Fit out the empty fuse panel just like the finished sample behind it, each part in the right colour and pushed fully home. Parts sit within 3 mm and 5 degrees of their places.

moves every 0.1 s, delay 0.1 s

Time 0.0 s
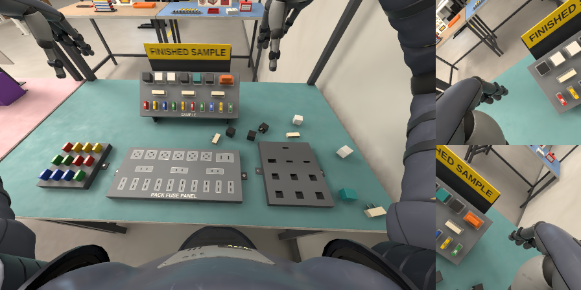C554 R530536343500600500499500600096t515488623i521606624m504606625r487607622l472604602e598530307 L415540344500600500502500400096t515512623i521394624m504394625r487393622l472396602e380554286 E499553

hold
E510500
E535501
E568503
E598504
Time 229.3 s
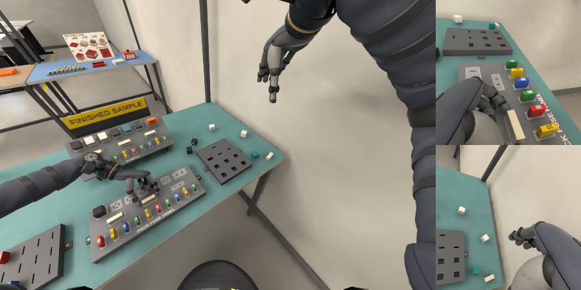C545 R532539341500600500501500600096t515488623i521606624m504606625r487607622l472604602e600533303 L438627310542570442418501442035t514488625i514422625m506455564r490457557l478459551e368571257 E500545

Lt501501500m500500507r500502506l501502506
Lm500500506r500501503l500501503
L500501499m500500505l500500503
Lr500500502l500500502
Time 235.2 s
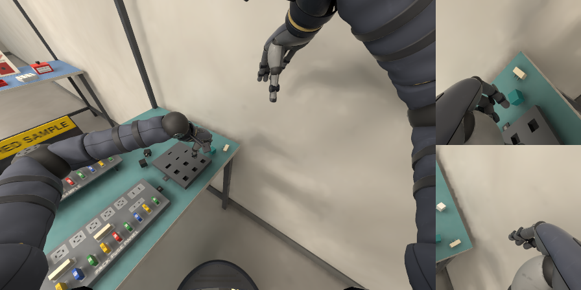C545 R532538341500600500501500600096t515488623i521606624m504606625r487607622l472604602e600532303 L487611354481598511439497421038t515489625i515418625m506456574r490460566l478461559e407568306 E500545

L526509519509495511500
L526508518509495511500
L526508518509495512500
L526508518509494512500e549496512
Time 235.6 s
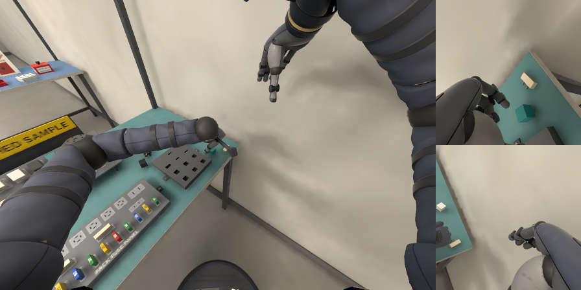C545 R532538341500600500501500600096t515488623i521606624m504606625r487607622l472604602e600532303 L498614363464591521446498416038t515489625i515418625m506456574r490460566l478461559e426569314 E500545

L525508519509494512500
L524511520508495512500
L522516520507495511500
L517519519506495509500
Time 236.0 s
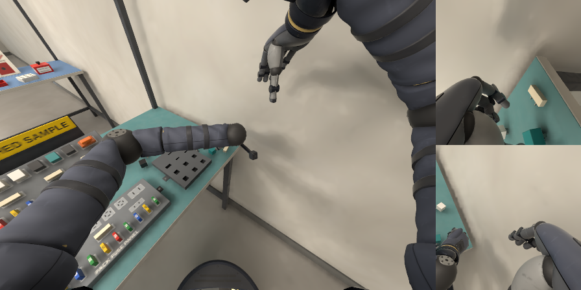C545 R532538341500600500501500600096t515488623i521606624m504606625r487607622l472604602e600532303 L508618372446580527454499411038t515489625i515418625m506456574r490460566l478461559e448569316 E500545

L513520517505496507500e536518493
L508516513503497505500e526517492
L504512508501498503500
L501506504501499501500
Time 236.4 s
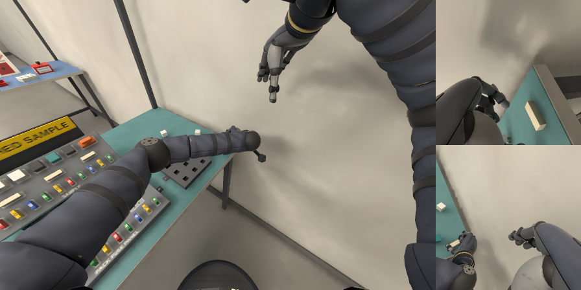C545 R532539341500600500501500600096t515488623i521606624m504606625r487607622l472604602e600533303 L513625379437572528459500409038t515489625i515418625m506456574r490460566l478461559e460575313 E500545

hold
hold
L500503499
L501507500e502509497
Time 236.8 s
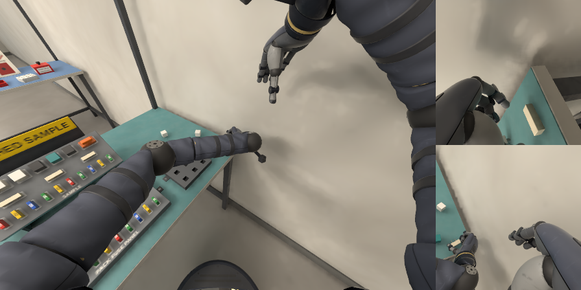C545 R532539341500600500501500600096t515488623i521606624m504606625r487607622l472604602e600533303 L513626379436572528460500408038t515489625i515418625m506456574r490460566l478461559e461575313 E500545

L501512500e503515495
L501515500e504513495
L500514500
L500512500
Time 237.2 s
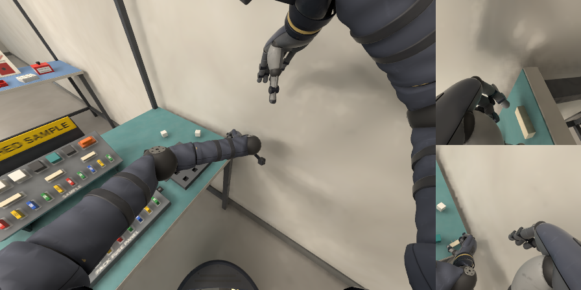C545 R532539341500600500501500600096t515488623i521606624m504606625r487607622l472604602e600533303 L513632379436572528460500408038t515489625i515418625m506456574r490460566l478461559e462580311 E500545

L500509500
L501505501
hold
L500501500t500499500
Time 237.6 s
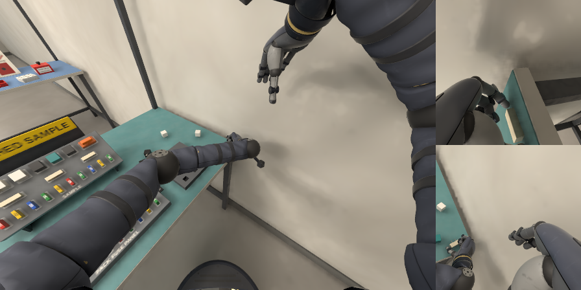C545 R532539341500600500501500600096t515488623i521606624m504606625r487607622l472604602e600533303 L514635380436572528460500408038t514490625i515418625m506456574r490460566l478461559e463582310 E500545

hold
Lt501499500
Lt501496500i500504500
Li500505500
Lt501496500i500505500
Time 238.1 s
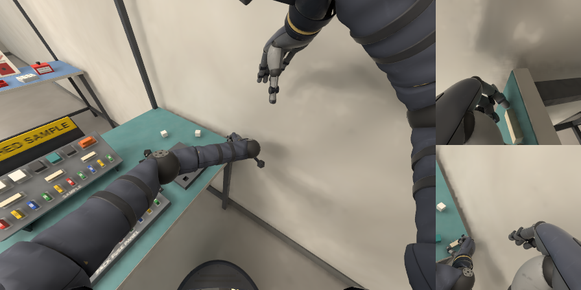C545 R532539341500600500501500600096t515488623i521606624m504606625r487607622l472604602e600533303 L514635380436572528460500408035t514488625i515420625m506456574r490460566l478461559e463582311 E500545

Lt501496500i500505500
Lt501496500i500505500
Lt501496500i500505500
Lt501496500i500505500
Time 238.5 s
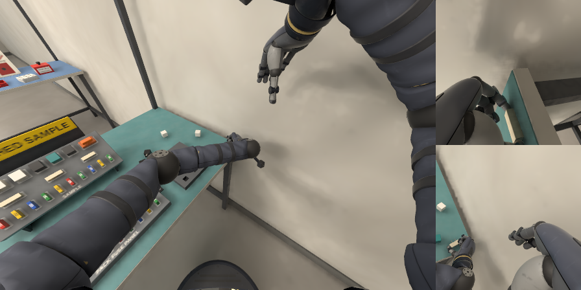C545 R532539341500600500501500600096t515488623i521606624m504606625r487607622l472604602e600533303 L514635380436572528460500408029t514485625i515425626m506456574r490460566l478461559e463582311 E500545

L500499500t501495500i500502500
L500496500t502496499i501504499
L500490500t502491498i502510498m500500498r500499498l501500498
L499482500t501487498i502516497m500500497r500500497
L499477500t500486498m500500497l501500497
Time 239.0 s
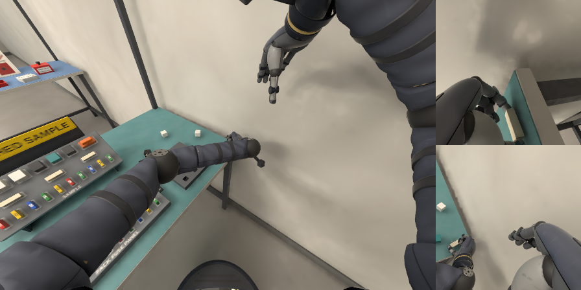C545 R532539341500600500501500600096t515488623i521606624m504606625r487607622l472604602e600533303 L514632380437572528460500408027t515483624i515427625m506456573r490460565l479461558e462580311 E500545

L499477500t500485498m500500497r500500497
L500480500499500501500m500500497r500500497l500500498
L500486500m500500497r500500497l500500498
L501491500
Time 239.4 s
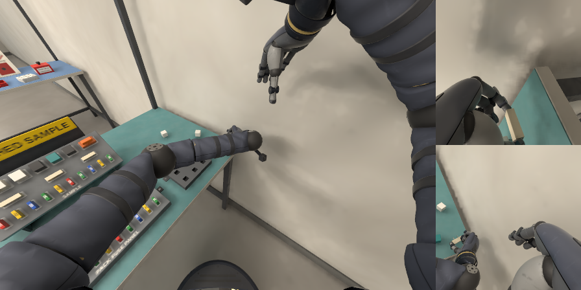C545 R532539341500600500501500600096t515488623i521606624m504606625r487607622l472604602e600533303 L513623380436572528460499409026t514483624i515427625m506456569r490460561l479460556e461576313 E500545

L500495500t501488498i501512497m500500497r500500497l500499498
Lt501492499i501508499m500500497l500499498
Lt500494499i500506499m500500497r500499498l500499498
Lt500492499i501508499m500499498
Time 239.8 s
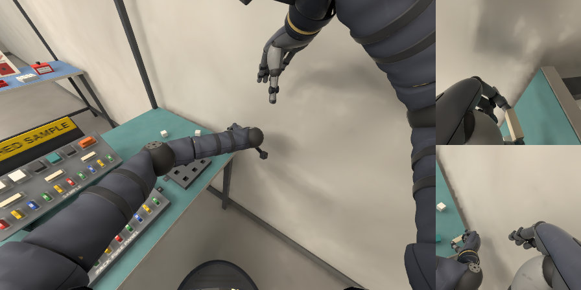C545 R532539341500600500501500600096t515488623i521606624m504606625r487607622l472604602e600533303 L513621380436572528460499409027t515483624i515427625m506456566r490460558l479460553e461576313 E500545

L499499499500500499500t500489499i501511498m500499498r500499499l500499499
L495496495499501497500t501488499i502512498r500499499l500499499
L489493490498501495500t501486498i502513497
L481489483496502492500t501485498i502515497r499499499e461497505
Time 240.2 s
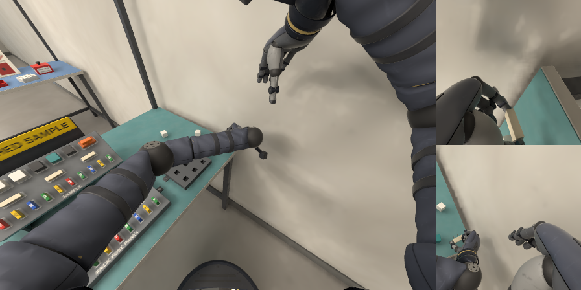C545 R532539341500600500501500600096t515488623i521606624m504606625r487607622l472604602e600533303 L512620378438574528459500409027t514483624i515427625m506455563r490459557l478458552e455576314 E500545

L475485477494503489500t501490498i501510498r499499499l500500499
L472483475494503488500t501488498i501511498
L471483474494503488500t501487498i501513498r500499499
L471484474493503488500t501485498i501514497
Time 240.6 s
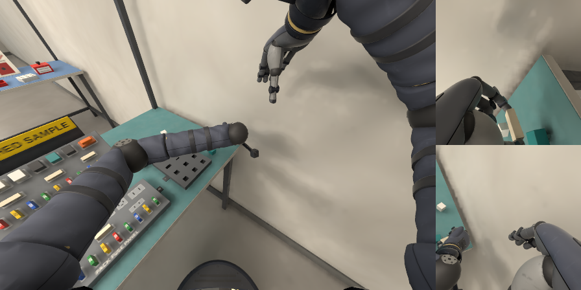C545 R532539341500600500501500600096t515488623i521606624m504606625r487607622l472604602e600533303 L504615370450583525455500411027t514483624i515427625m506455563r490458556l478458551e439575314 E500545

L471486474492503487500
L470491475492502487500
L469496476491502487500e453504480
L468498476491502487500e452503477
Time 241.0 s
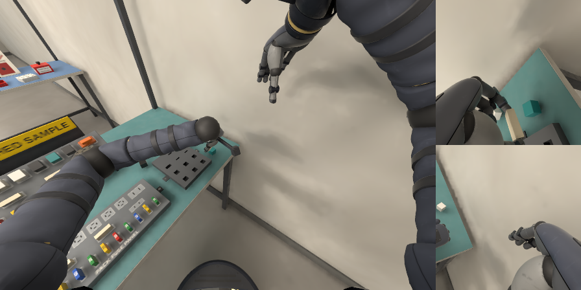C545 R532539341500600500501500600096t515488623i521606624m504606625r487607622l472604602e600533303 L490610357471594517451500413027t514483624i515428625m506455563r490457556l478458551e413577307 E500545

L468499476491502486500
L468499476490502486500
L468498477490502486500
L468499477491502487500
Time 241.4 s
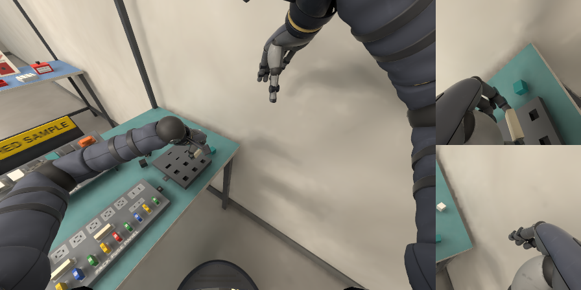C545 R532538341500600500501500600096t515488623i521606624m504606625r487607622l472604602e600532303 L477609346491600504448499415027t514483624i515428625m506455563r490457556l478458551e393579293 E500545

L468499477491501487500
L468499477491501486500
L468500476491502486500
L468500476491502487500
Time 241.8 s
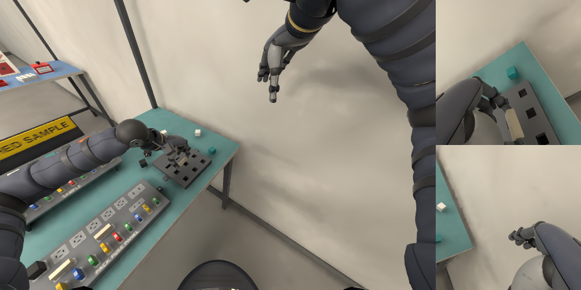C545 R532538341500600500501500600096t515488623i521606624m504606625r487607622l472604602e600532303 L464609336511599492446499416027t514483624i515428625m506455563r490457556l478458551e377576275 E500545

L469500477491502487500
L469500477491502486500
L469500477491502486500
L469501477491502486500
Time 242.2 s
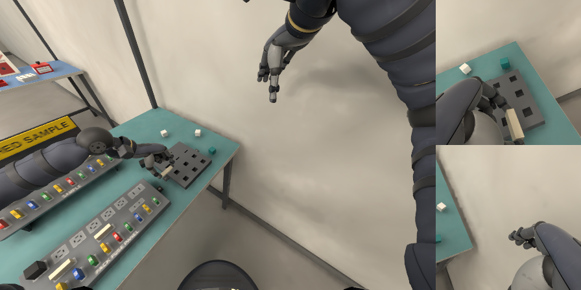C545 R532538341500600500501500600096t515488623i521606624m504606625r487607622l472604602e600533303 L453608326528594480443499418027t514483624i515428625m506455563r490457556l478458551e369570260 E500545

L469504477491502487500
L469509478491501488500
L470514478492500488500
L470516478492500488500
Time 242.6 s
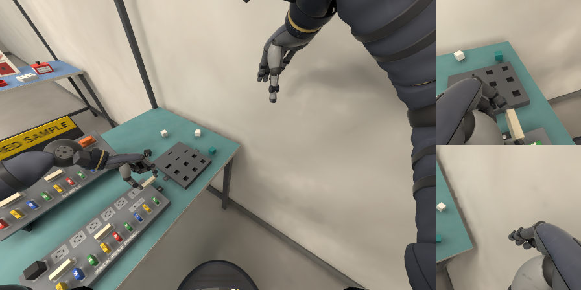C545 R532538341500600500501500600096t515488623i521606624m504606625r487607622l472604602e600532303 L438611315547582467442500419027t514483624i515428625m506455563r490457556l478458551e363557242 E500545

L472517479492500489500t500487498i502513497m500500499
L479518484494500491500t500485498i502514497
L486519490497500494500t500490498i502510498
L493517495t500494499i501506499
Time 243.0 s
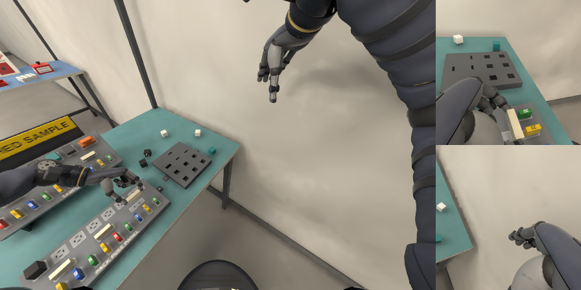C545 R532538341500600500501500600096t515488623i521606624m504606625r487607622l472604602e600532303 L428618307558571460443501418027t514483624i515428625m506455562r490457556l478458551e363554239 E500545

L499513498m500500502r500500501l501500501
L501507499499501500500t501492499
Lt501490499i500508498m500500501
Lt501489499i500510498
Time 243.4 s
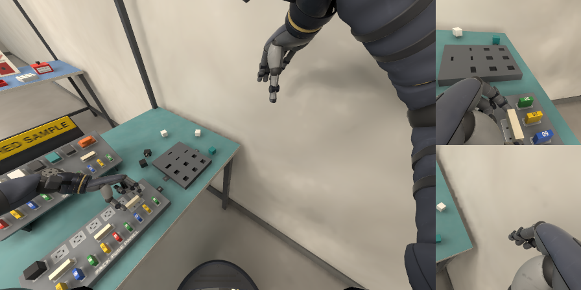C545 R532538341500600500501500600096t515488623i521606624m504606625r487607622l472604602e600532303 L427623306559570459442501419028t514484624i516427625m506455564r490457557l479458551e363556240 E500545

L500500500t502488499i501512498m500500499r500500499
Lt502486498i502514497
L501501501500499501500t501485498r500499499
L501503501l500500499
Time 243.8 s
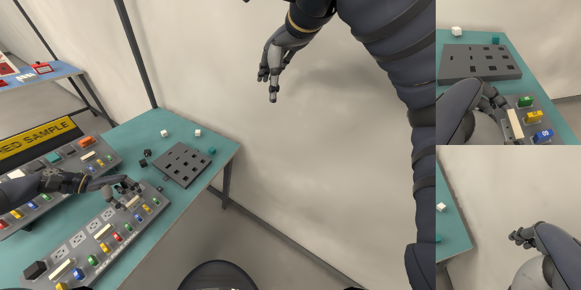C545 R532538341500600500501500600096t515488623i521606624m504606625r487607622l472604602e600532303 L427623306559570459442501419027t514483624i515428625m506455563r490457556l479458551e363556240 E500545

L500503501500498501500
L500503501
L500502500500499501500
hold
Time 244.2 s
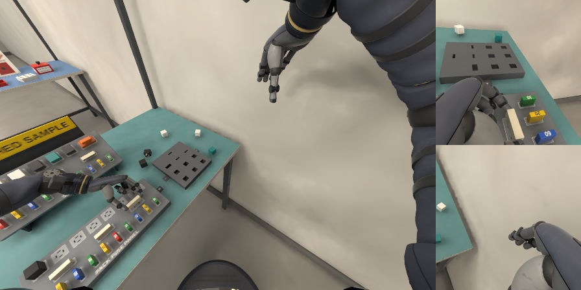C545 R532538341500600500501500600096t515488623i521606624m504606625r487607622l472604602e600532303 L427624306559570460444500417027t514483624i515428625m506455563r490457556l478458551e363556240 E500545

L500500500
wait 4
L500499501
Lt502485497
hold
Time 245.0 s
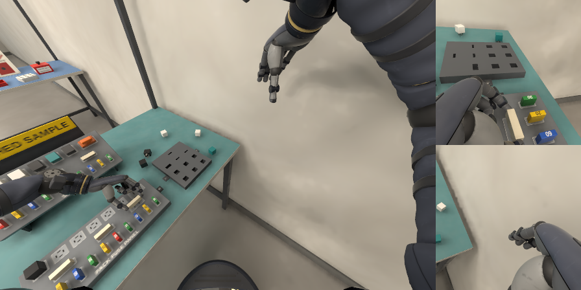C545 R532538341500600500501500600096t515488623i521606624m504606625r487607622l472604602e600532303 L427624306558571460444500417027t514483624i515428625m506455563r490457556l478458551e363556240 E500545

hold
L501500499499501500500
L501500499499501501500
hold
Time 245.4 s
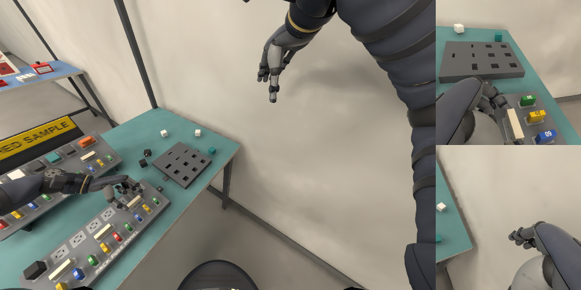C545 R532538341500600500501500600096t515488623i521606624m504606625r487607622l472604602e600532303 L428624306558571459443499418027t514483624i515428625m506455563r490457556l478458551e363556240 E500545

hold
hold
L499500499501501500500
hold
hold
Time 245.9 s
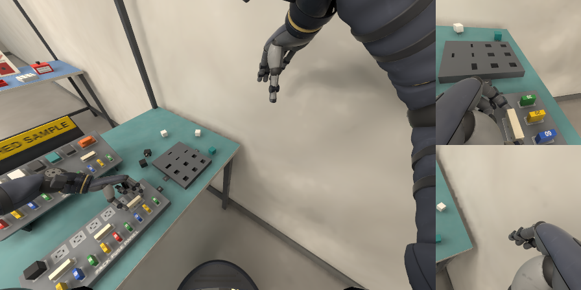C545 R532538341500600500501500600096t515488623i521606624m504606625r487607622l472604602e600532303 L427624306557571459443500418027t514483624i515428625m506455563r490457556l478458551e363556240 E500545

L500500500500500499500
hold
hold
hold
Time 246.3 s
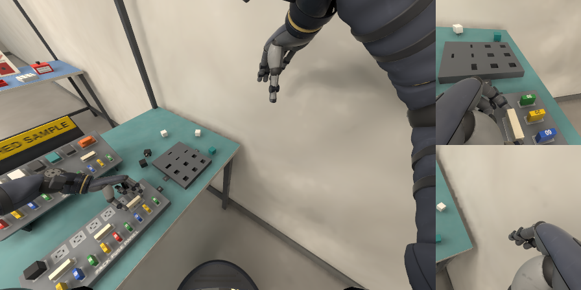C545 R532538341500600500501500600096t515488623i521606624m504606625r487607622l472604602e600532303 L427624306558571459443500418027t514483624i515428625m506455563r490457556l478458551e363556240 E500545

hold
L501500500
L501501500
L500502500
L500502500
L500502500
L500502500501499501500
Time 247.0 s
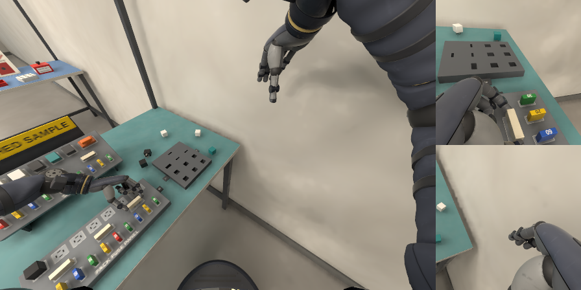C545 R532538341500600500501500600096t515488623i521606624m504606625r487607622l472604602e600532303 L427625306558571459443500418027t514483624i515428625m506455563r490457556l478458551e363557240 E500545

hold
L500501500500500500500
L500501500
hold
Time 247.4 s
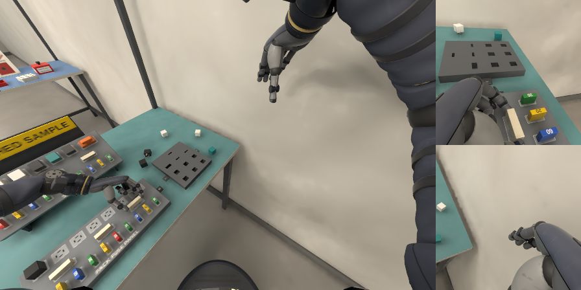C545 R532538341500600500501500600096t515488623i521606624m504606625r487607622l472604602e600532303 L427626306558571460443500418027t515483624i515428625m506455563r490457556l478458551e363557240 E500545

Lt502482497i502517496l500500501
L501502500t502472494i503527492
L500503500t503469492i504530490
L500504500t502467491i504530489
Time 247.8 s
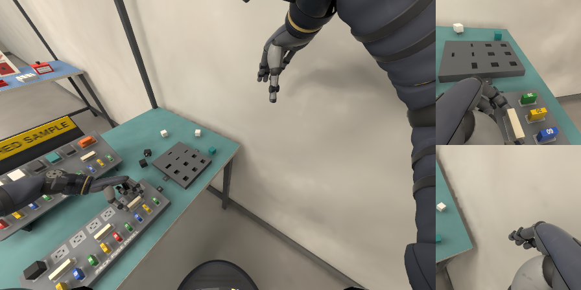C545 R532538341500600500501500600096t515488623i521606624m504606625r487607622l472604602e600532303 L427626306558571460443500418026t516483624i515428625m506455563r490457556l478458551e363557240 E500545

L500505499
L500506499i504530490
L500507499
L500507499
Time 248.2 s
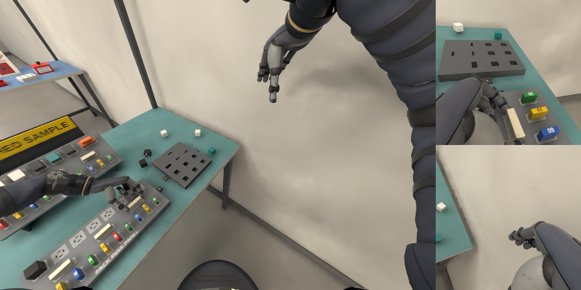C545 R532538341500600500501500600096t515488623i521606624m504606625r487607622l472604602e600533303 L427627306558571460443500418026t516483624i516428625m506455563r490457556l478458551e363558241 E500545

L501507500
L501508500
L501509499
L501509499
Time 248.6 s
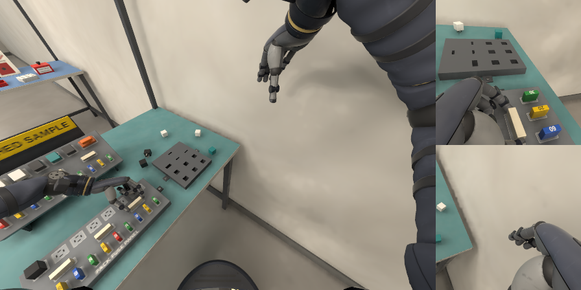C545 R532538341500600500501500600096t515488623i521606624m504606625r487607622l472604602e600533303 L427628307558571460443500418026t518483624i518428625m506455563r490457556l478458551e363559241 E500545

L501509499
L501509499
L501510499
hold
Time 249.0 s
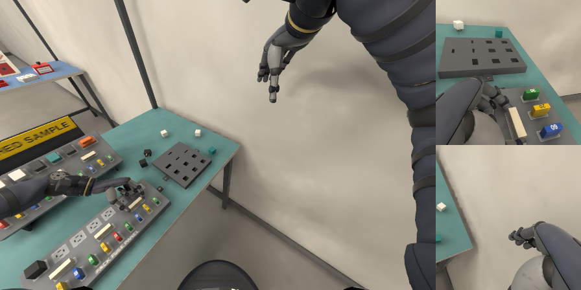C545 R532538341500600500501500600096t515488623i521606624m504606625r487607622l472604602e600533303 L427629307558571460443500418026t519483624i518429625m506455563r490457556l478458551e363559242 E500545

L502510499
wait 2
L502507498
L502505498
L502502498
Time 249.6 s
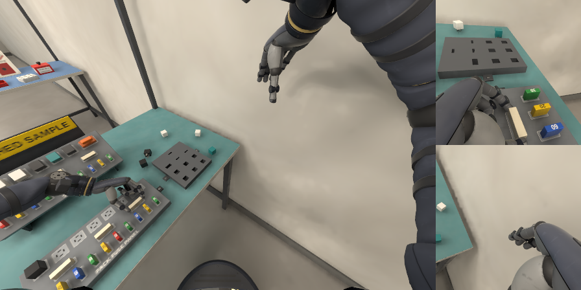C545 R532538341500600500501500600096t515488623i521606624m504606625r487607622l472604602e600533303 L427629307558571460443500418026t519483624i519429625m506455563r490457556l478458551e363559241 E500545

L501500499
L501498499
L501496499
Lt503468491i502531489l500500499
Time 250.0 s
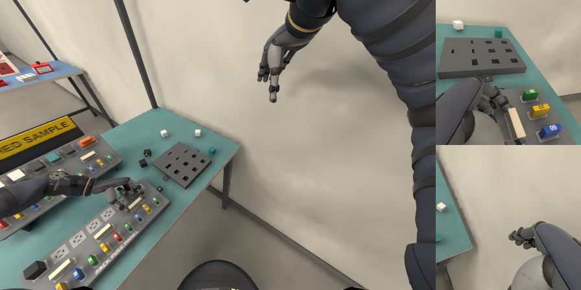C545 R532538341500600500501500600096t515488623i521606624m504606625r487607622l472604602e600532303 L427628306558571460443500418026t516483624i518428625m506455563r490457556l478458551e363558241 E500545

hold
hold
hold
L500500500t504475494i503524493
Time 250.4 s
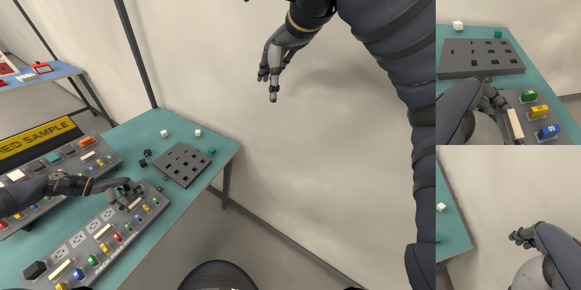C545 R532538341500600500501500600096t515488623i521606624m504606625r487607622l472604602e600532303 L427628306558571460443500418026t515483624i515428625m506455563r490457556l478458550e363558240 E500545

L500501500t501491499i501508499
Lt500501500i500499500
Lt500502500i500498500
L500501500t500503500i500497500
Lt500504500i500496500
Lt500506500i500492500m500501505r500502503l501502502
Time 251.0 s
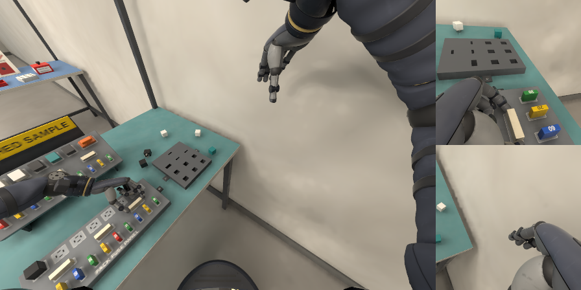C545 R532538341500600500501500600096t515488623i521606624m504606625r487607622l472604602e600532303 L427628306558571460443500418031t514486624i515425625m506455563r490457556l478458550e363558241 E500545

Lt500504500m500502507r500501503l501502505
L500497500m500502508r500502506
L500491500m500500506r500501503l500501506
L502483503501499501500t500499500m500499504
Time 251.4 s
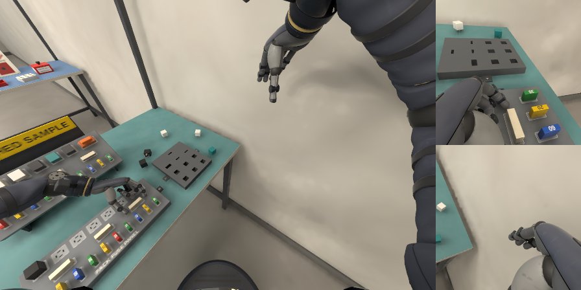C545 R532538341500600500501500600096t515488623i521606624m504606625r487607622l472604602e600532303 L427627306558571460443500418038t515490624i515418625m506457571r490459561l478460555e363557240 E500545

L507477511502498504500r500500502l500500504
L510474519504498507500l501500502
L513473524506497508500m500500501r500500502
L515475526506496509500r500500502
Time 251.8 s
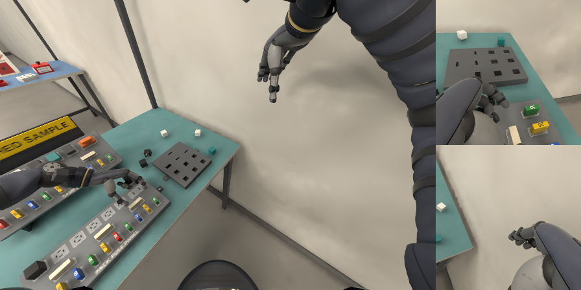C545 R532538341500600500501500600096t515488623i521606624m504606625r487607622l472604602e600532303 L430617312553577465445500416038t515489624i515418625m506456574r490459563l479461559e363556241 E500545

L515477527506496509500
L516482529505496508500r500500502e503515520
L517491531504495508500r500501501
L517499534503495507500r500501501
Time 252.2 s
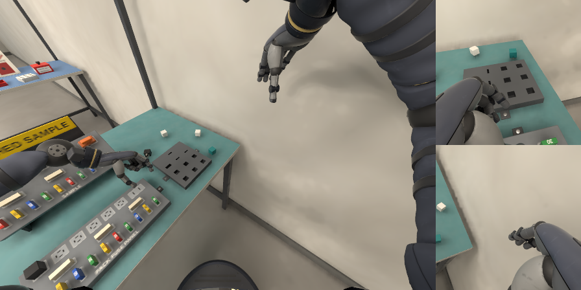C545 R532538341500600500501500600096t515488623i521606624m504606625r487607622l472604602e600532303 L437609325545586474450500413037t515489624i515418625m506456574r490459565l479461560e365563249 E500545

L517502535503495507500
L517502534503495507500
L517502534503495507500
L517502534503495507500
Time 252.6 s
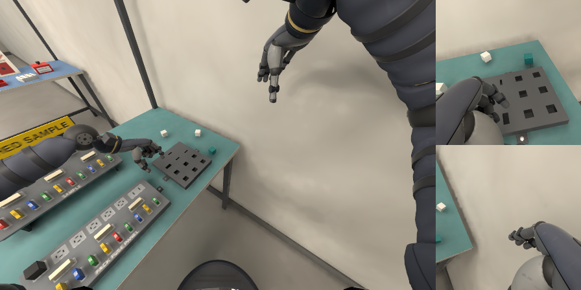C545 R532538341500600500501500600096t515488623i521606624m504606625r487607622l472604602e600532303 L444610340537591481457498410037t515489624i515418625m506456574r490460566l479461560e370572264 E500545

L517501534503495507500
L517501534503495507500
L517501534503494507500
L517502534503494507500
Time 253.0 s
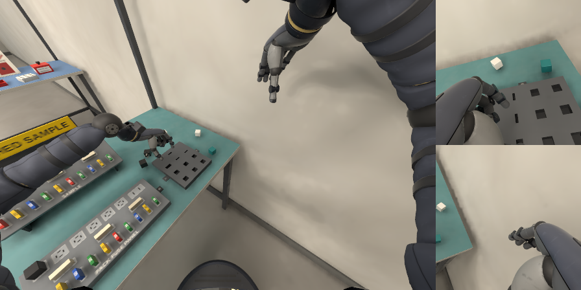C545 R532538341500600500501500600096t515488623i521606624m504606625r487607622l472604602e600532303 L451611355529595487464498407037t515489624i515418625m506456574r490460566l479461560e380577279 E500545

L517502535503495507500
L517502535503495507500
L517502534503495507500
L517501533503495507500e528496527
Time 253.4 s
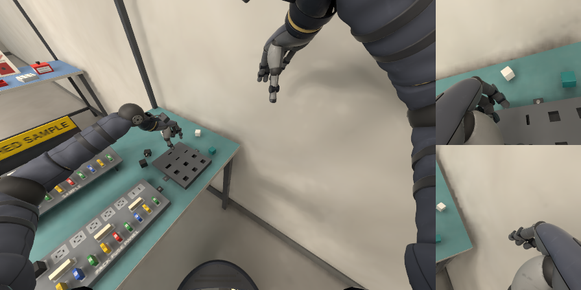C545 R532538341500600500501500600096t515488623i521606624m504606625r487607622l472604602e600532303 L458611371520598492472498404037t515489624i515418625m506456574r490460566l479461560e392578292 E500545

L517502534504495507500e530494526
L517502534504495507500e532495525
L517504534503495507500
L516506534502495506500
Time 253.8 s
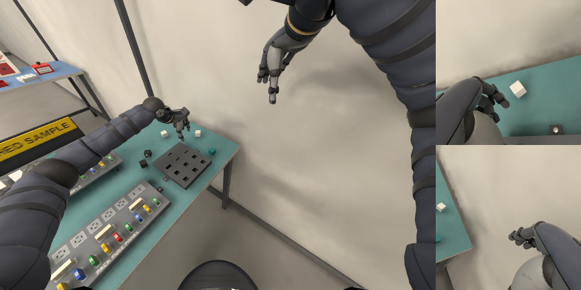C545 R532539341500600500501500600096t515488623i521606624m504606625r487607622l472604602e600533303 L465613386510599497479499402037t515489624i515418625m506456574r490460566l479461560e406576304 E500545

L515511533502496505500
L513514530502497504500
L512514527501497504500
L510511522501497503500
